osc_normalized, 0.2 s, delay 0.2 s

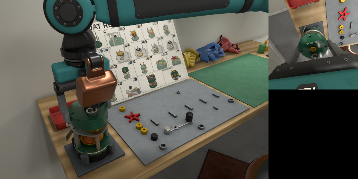R 804 318 132, 0 0 -100, -66 -75 0, 91. Camera 579 667 409, 26 -83 -49, -96 -29 -2

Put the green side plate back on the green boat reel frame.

[0.006, 0.003, -0.017, 0.000, 0.000, 0.000, -0.52]
